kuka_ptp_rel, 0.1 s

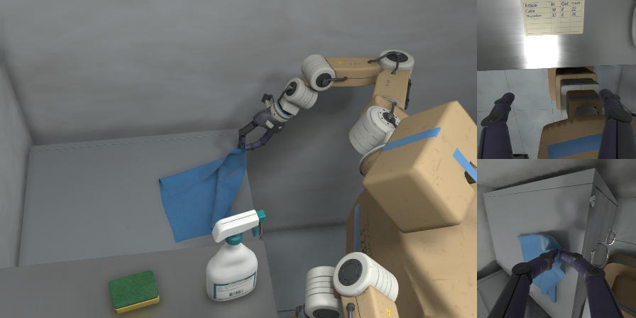R joints 116 126 -112 130 -57 -14 -92, 288 -520 791, 61 1 -79, -79 -1 -61, 0, tips 0 -3 147, 0 11 148. L joints 137 22 -86 122 -83 44 -75, 272 148 998, 0 0 -100, 0 -100 0, 126, tips 0 75 146, 0 -74 147. Torso joints 375. Camera 489 524 2074, -11 -61 -78, -99 14 3

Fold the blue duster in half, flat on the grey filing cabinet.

R: PTP_REL {A1 2.25, A2 0.94, A3 -3.33, A4 -3.72, A5 1.39, A6 0.63, A7 -4.58}
L: PTP_REL {A1 0.05, A2 0.00, A3 0.01, A4 -0.04, A5 -0.03, A6 0.05, A7 -0.05}
